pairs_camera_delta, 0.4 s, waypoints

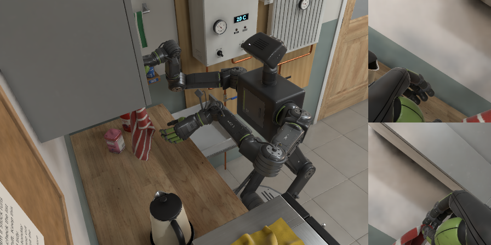R -221 -171 1208, -50 82 28, -74 -24 -62, 0, tips 16 46 121, 20 59 125, 4 56 123, -12 53 122, -28 55 109. L -74 23 1188, -76 10 64, 48 -59 65, 39, tips 14 -20 124, 21 -74 125, 4 -74 125, -13 -74 122, -28 -77 109. Base. Camera 2002, -9 -78 -62

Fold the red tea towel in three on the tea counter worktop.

R: position x=-5 y=-4 z=+7 rotation rx=+1.2 ry=+6.7 rz=+2.9 thumb thumb_x=+1 thumb_y=+15 thumb_z=-7 index index_x=+0 index_y=-13 index_z=-5 middle middle_x=-1 middle_y=-2 middle_z=-1 little little_x=+0 little_y=+0 little_z=+0 | L: position x=-18 y=-15 z=+22 rotation rx=-0.4 ry=-3.3 rz=-2.8 grip=+1 thumb thumb_x=+0 thumb_y=+0 thumb_z=+0 index index_x=+0 index_y=+0 index_z=+0 middle middle_x=+0 middle_y=-1 middle_z=+0 ring ring_x=+0 ring_y=+1 ring_z=+0 little little_x=+0 little_y=+0 little_z=+0
